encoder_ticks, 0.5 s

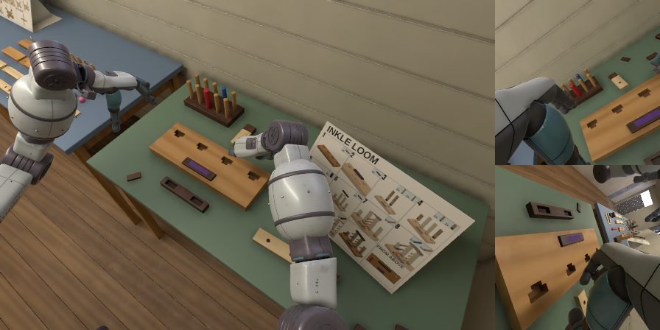R joints 111 33 -64 80 100 -70 -84, 887 -48 889, 46 16 -87, -41 91 -6, 29, tips 24 24 133, 25 92 135, 9 55 93. L joints 96 42 -22 117 52 -115 37, 719 275 1050, 0 0 -100, -100 0 0, 119, tips 21 14 152, 30 -130 154, 6 -130 154. Torso joints 280. Base. Camera 408 -381 1637, 47 35 -81, 57 -82 -3
3313,2420,1323,2960,3186,1246,1097,29,24,24,133,25,92,135,9,55,93,3139,2525,1800,3377,2643,738,2473,119,21,14,152,30,-130,154,6,-130,154,280,0,0,2048

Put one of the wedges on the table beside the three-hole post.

3320,2446,1293,3000,3018,1348,1374,29,24,24,133,25,92,135,9,55,93,3139,2526,1799,3377,2643,738,2473,119,21,14,152,30,-130,154,6,-130,154,280,0,0,2048
